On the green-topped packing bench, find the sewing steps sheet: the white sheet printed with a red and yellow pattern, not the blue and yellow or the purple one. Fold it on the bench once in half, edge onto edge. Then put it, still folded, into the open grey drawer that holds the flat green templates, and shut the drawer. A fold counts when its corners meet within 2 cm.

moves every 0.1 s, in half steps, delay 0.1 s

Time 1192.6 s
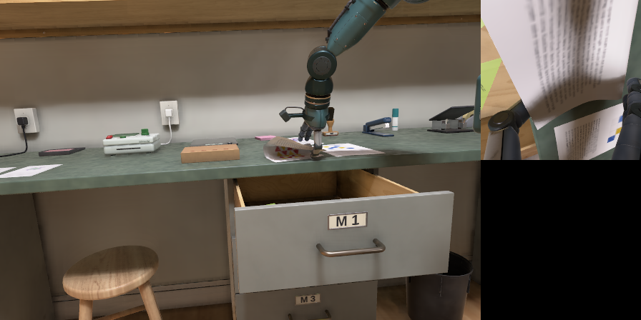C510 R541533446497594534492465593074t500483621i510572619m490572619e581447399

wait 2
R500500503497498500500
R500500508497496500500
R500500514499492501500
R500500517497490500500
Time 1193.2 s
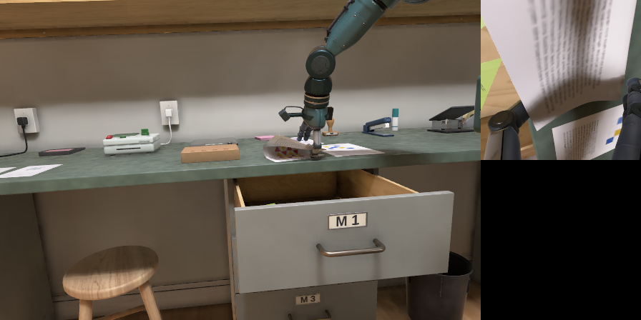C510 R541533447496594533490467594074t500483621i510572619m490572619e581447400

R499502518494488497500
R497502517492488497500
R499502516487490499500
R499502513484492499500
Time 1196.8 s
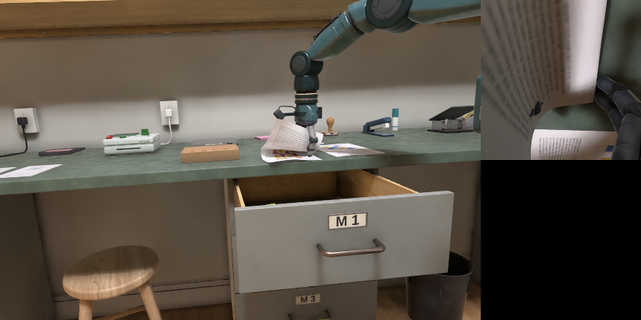C510 R539534453499600503474496597048t500481623i510543623m490543623e576458411

hold
R503500497507500501500
R504500496513500504500
R503498494518500504500
R503496494523500506500
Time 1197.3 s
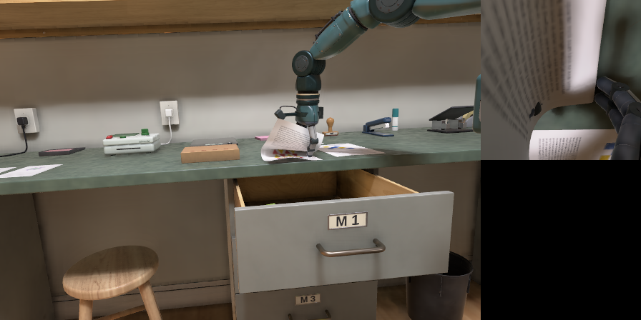C510 R539534453497599510475490596048t500481622i510543623m490543623e577456410

R503496494525500509500
R504498493527500507500
R501502499493500499500
hold
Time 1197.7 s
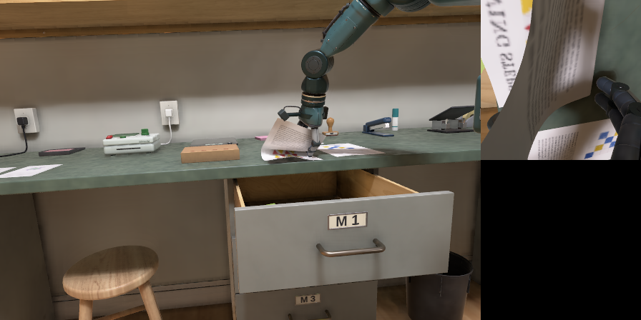C510 R540533452494596526475473593048t500481622i510543623m490543623e581450405

hold
hold
hold
hold
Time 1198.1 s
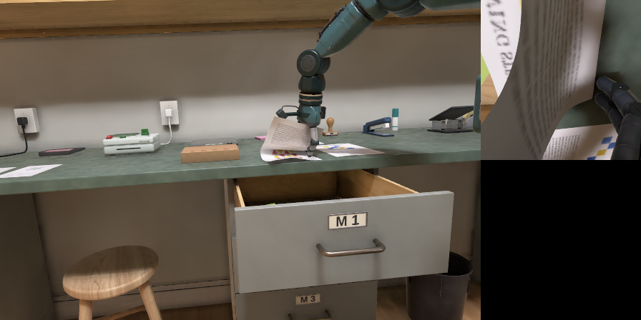C510 R539534453495598519475481595048t500481622i510543623m490543623e579451407

hold
R501500499506500500500
R503498497511500503500
R504498496516500504500
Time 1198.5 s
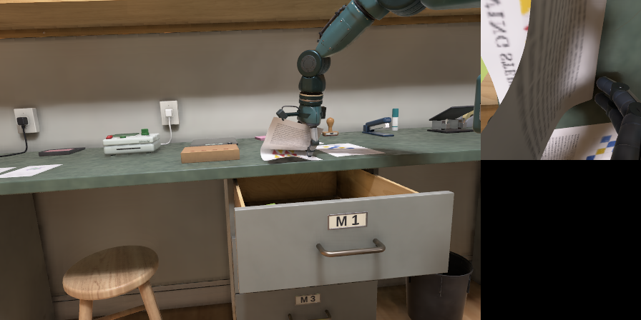C510 R539534453495598522475478594048t500481622i510543623m490543623e579451407

R504498496520500506500
R503498494523500506500
R503498494523500506500
R503498494523500506500
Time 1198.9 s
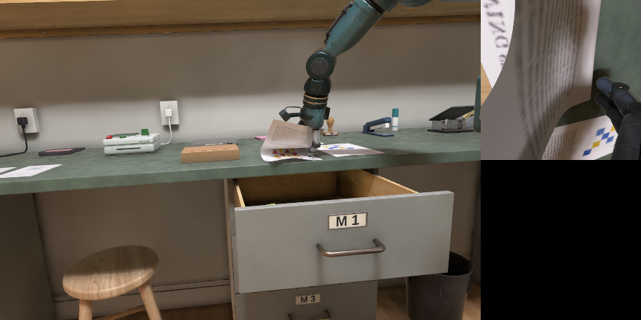C510 R539533452491593536476463590048t500481622i510543623m490543623e581448403

R503498494521500507500
R503500494520500506500
R503500494521500504500
R503498494518500504500
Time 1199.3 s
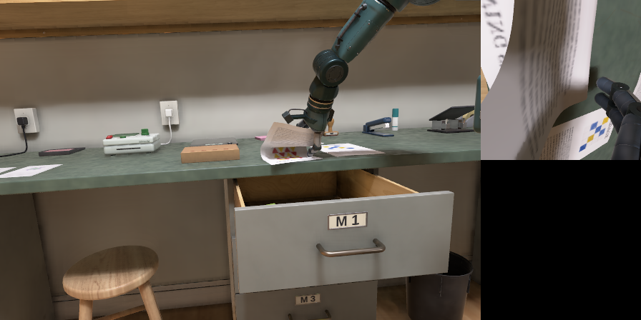C510 R540532452487584552478446581048t500481622i510543623m490543623e585450397

R503500494513500504500
hold
hold
hold
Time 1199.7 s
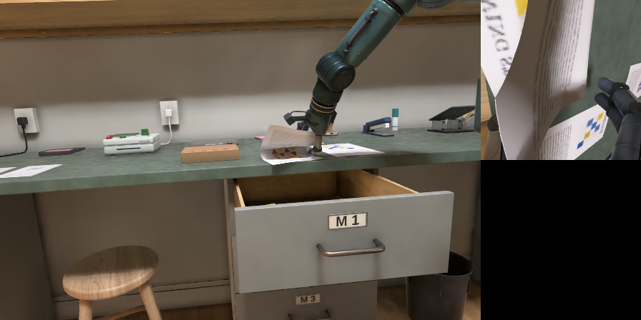C510 R540532451485581557479441578048t500481622i510543623m490543623e587451395

R501500499
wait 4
Ri500504500m500504500
Ri500508500m500508500
Rm500508500
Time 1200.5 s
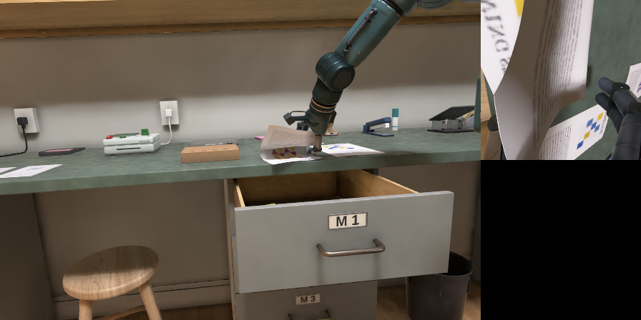C510 R539532451485581557479441578050t500481622i510545623m490545623e586451395

Ri500505500
hold
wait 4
R503502500493500499500
R503502503486500497500
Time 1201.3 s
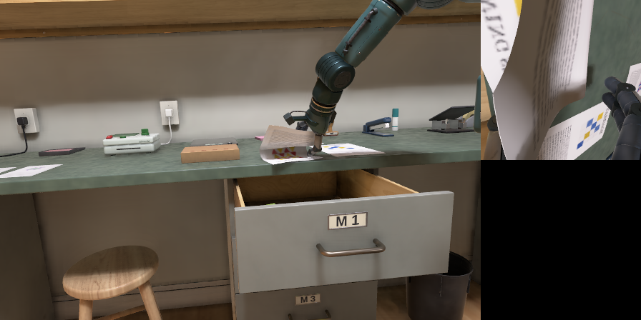C510 R540532451485581556479442579056t500481622i510551623m490551623e586451396

R500502503480500494500
R500502503476500493500
R500504503473500493500
R503504503472500491500
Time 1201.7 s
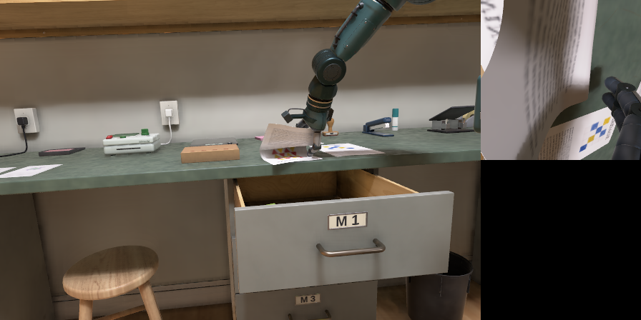C510 R539532452489589544477454586056t500481622i510551623m490551623e583447400

R500502503472500491500
R500502503473500493500
R501504501472500494500
R501506501472500494500
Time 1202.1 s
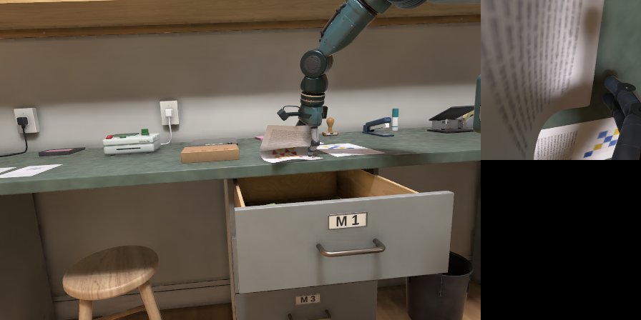C510 R539533453495597524475475594056t500481622i510551623m490551623e579448406

R500504500477500494500
R500502500484500496500
hold
R504502499
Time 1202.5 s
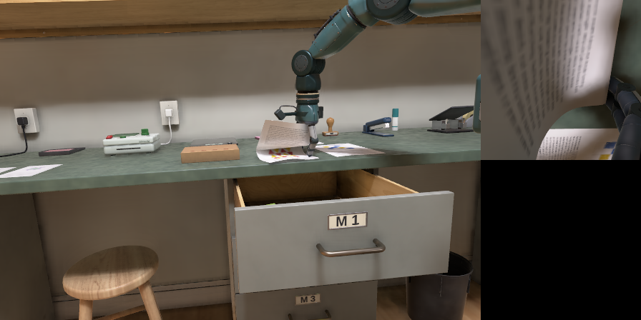C510 R539534453498600507474493596056t500481622i510551623m490551623e576455410

R503502497500500500500
hold
R501500499
hold
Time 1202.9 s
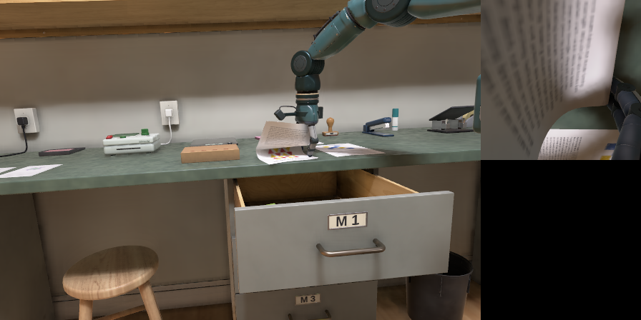C510 R539534453499600506474494596056t500481622i510551623m490551623e576455410

hold
R503498497
hold
R501498499
hold
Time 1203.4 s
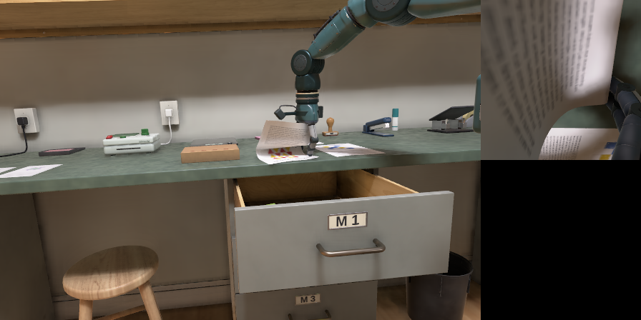C510 R539534453499600506474494596056t500481622i510551623m490551623e576455410

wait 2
Ri500485501m500485501
Ri500483501m500483501
Ri500484500m500484500
Ri500491499m500491499
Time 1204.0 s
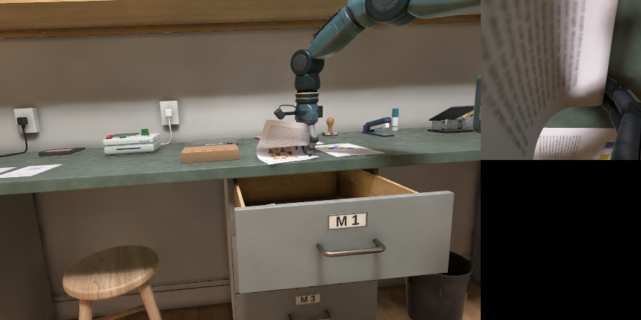C510 R539534453499600506474494596046t500481622i510541624m490541624e576455410

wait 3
Rm500499500
hold
hold
Ri500485500m500486500
hold
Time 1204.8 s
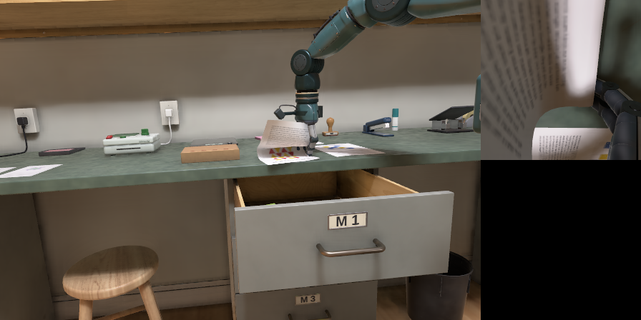C510 R539534453499600506474494596037t500481622i510532623m490532623e576455410

Rm500488500
hold
hold
hold
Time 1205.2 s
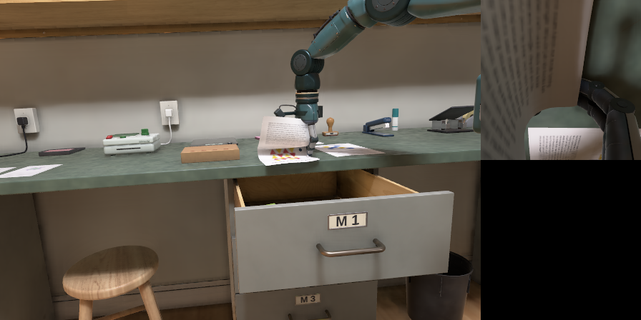C510 R539534453499600506474494596024t500481622i510519623m490519623e576455410

hold
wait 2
Ri500516500m500516500
hold
Ri500515500m500514500
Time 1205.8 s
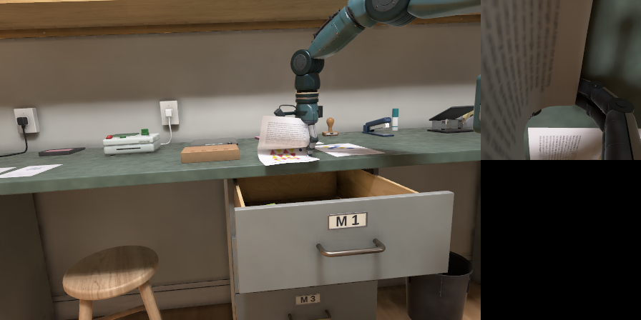C510 R539534453499600506474494596025t500481622i510520623m490520623e576455410

hold
Ri500503500
hold
hold
hold
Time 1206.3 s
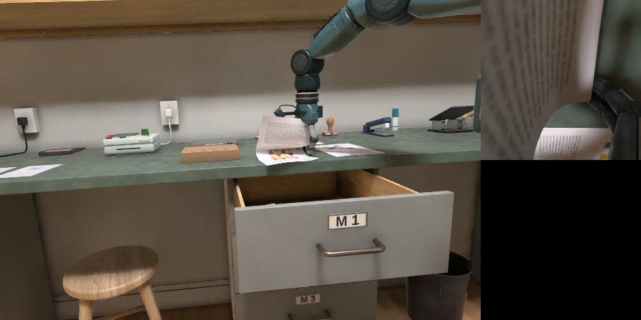C510 R539534453499600506474494596039t500481622i510534623m490534623e576455410

hold
R503502497503500500500
R503504497506500503500
hold
R504502499
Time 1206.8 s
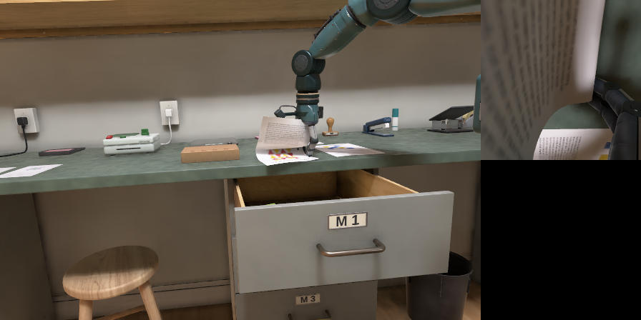C510 R539534453498600508474491596039t500481622i510534623m490534623e576454410

hold
hold
hold
R503498497508500500500
R503498497516502501500
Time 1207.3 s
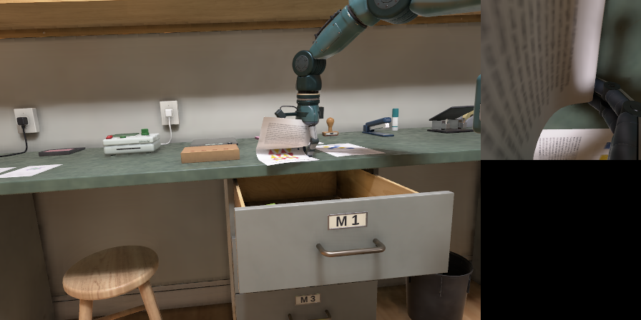C510 R539534453498600509474490596039t500481622i510534623m490534623e577453409

R504498496521504504500
R506496494527504507500
R504496493530502507500
R504496493530502507500e516482473
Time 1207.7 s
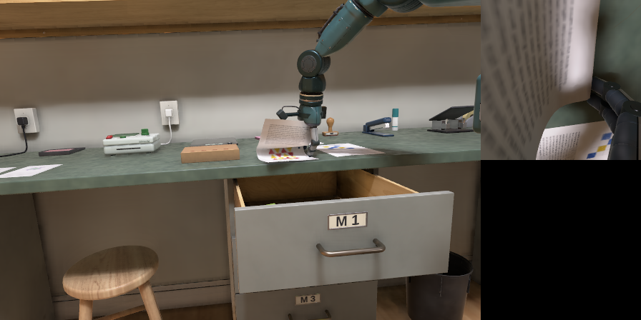C510 R540533453495597524477475594039t500481622i510534623m490534623e578448406

R504498493527504507500
R504498493527504507500
R501498493530504507500
R501498493530504507500
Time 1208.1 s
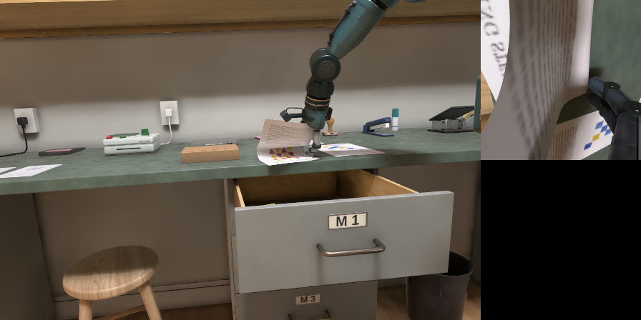C510 R540532452491589544481455587039t500481622i510534623m490534623e581447400

R501502499500500500500
R503502500486498497500
hold
hold
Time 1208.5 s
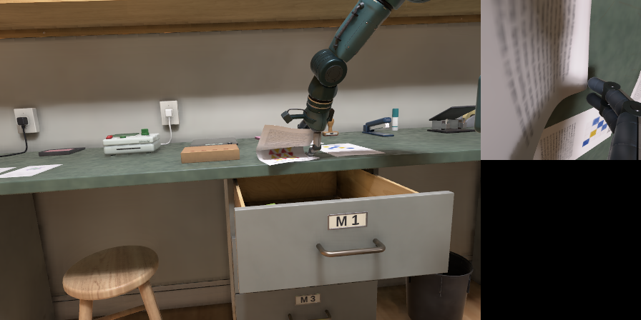C510 R540532452490587549481450585039t500481622i510534623m490534623e582447399

hold
hold
R501502499504502501500
R501500499510502501500
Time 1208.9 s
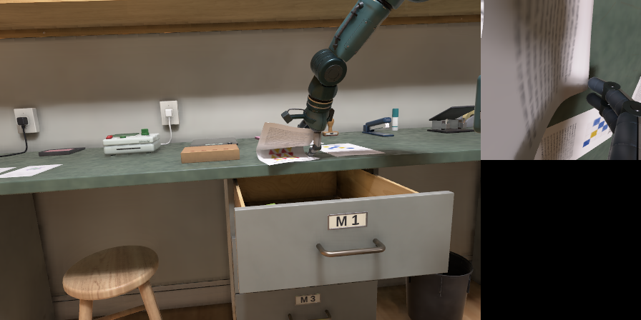C510 R540532452490586549482450585039t500481622i510534623m490534623e582447399

R503500497514502503500
R501500496516502504500
R501500496513500504500
R501500496510500504500
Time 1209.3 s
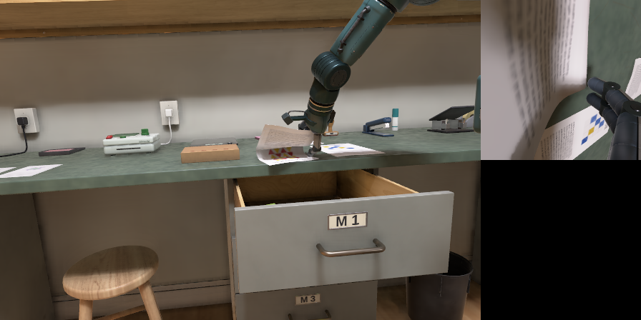C510 R540532452490582557484442580039t500481622i510534623m490534623e583449396

hold
hold
R501502499
hold
hold
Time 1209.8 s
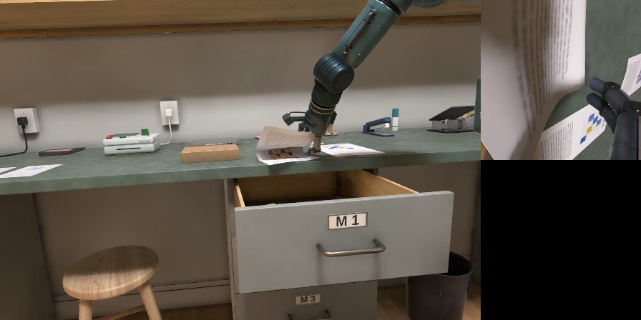C510 R540532451488579560485438577039t500481622i510534623m490534623e585451395

R504496496506500500500
R504492493510500501500
R504492487514500503500
R503494480514500503500
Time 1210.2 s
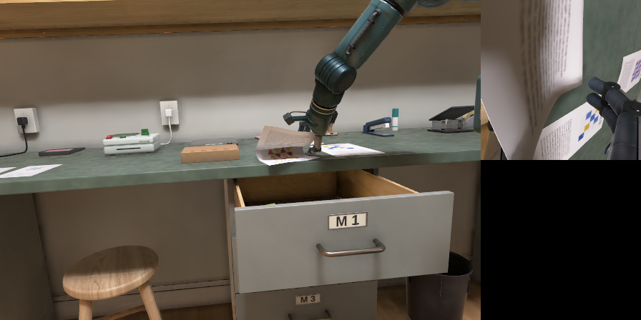C510 R540530450488575566485433573039t500481622i510534623m490534623e586452392

R503496477511500503500
R503498477511500503500
R504500476510500501500
R504502476507500501500
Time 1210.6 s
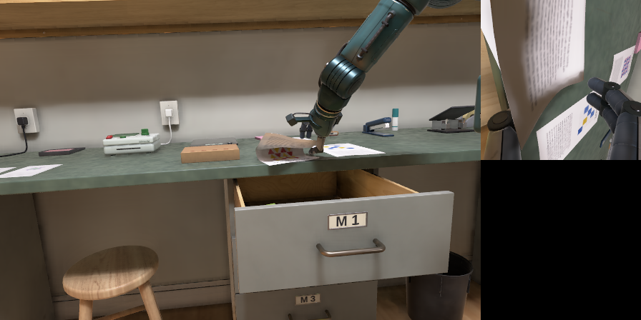C510 R540529446486569571487428568039t500481622i510534623m490534623e587453388

R503502480504500501500
R504502487
R503502494
hold
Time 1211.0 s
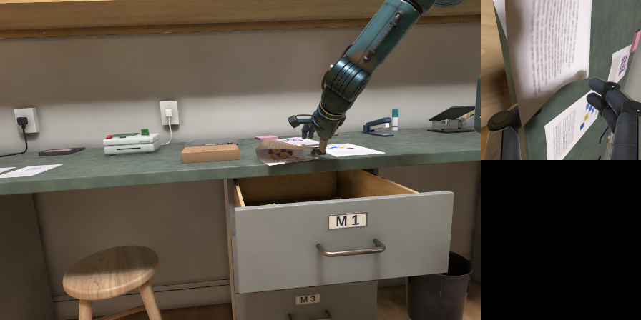C510 R541530443486567573487426566039t500481622i510534623m490534623e588453385

hold
R503502492
R504502484
R504502479
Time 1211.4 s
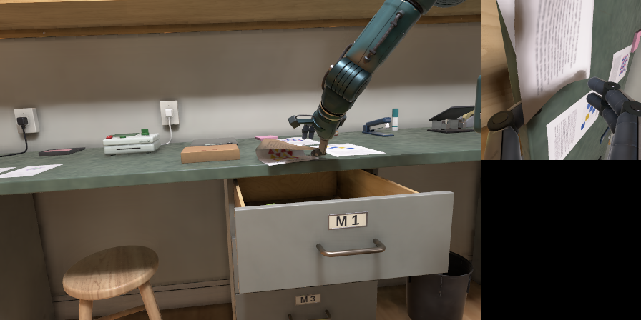C510 R541530442486567573487426566039t500481622i510534623m490534623e588453385

R504504476
R504508476
R504512476
R507514476
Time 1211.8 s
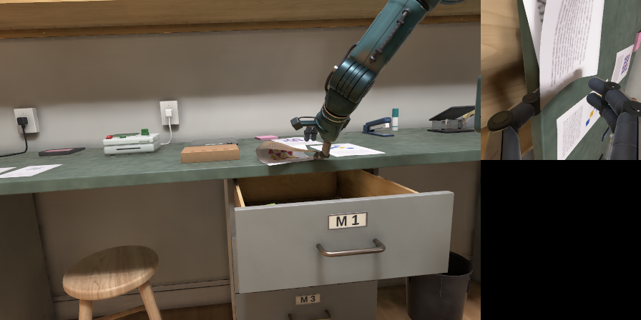C510 R541531436486567573487426566039t500481622i510534623m490534623e588453381

R507512476
R507512476497500500500
R507512479496502499500
R506510483496502499500
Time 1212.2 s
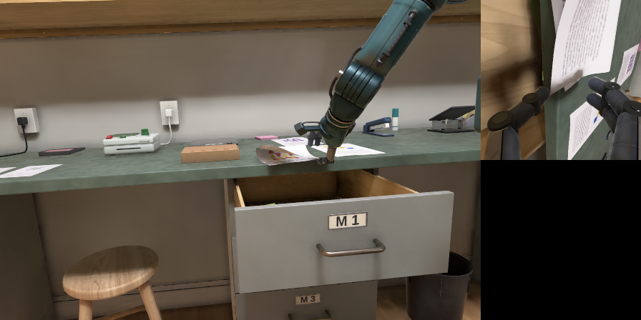C510 R543534432486568572487427567039t500481622i510534623m490534623e588454379

R504508487497500500500
hold
R503502497
hold
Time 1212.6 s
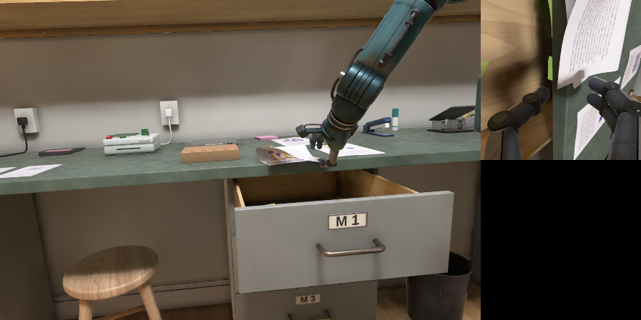C510 R543535430487569571487428568039t500481622i510534623m490534623e588454378

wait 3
R504482501496490490500
R508464506489478477500
R513450510485466467500
R514446514482456462500
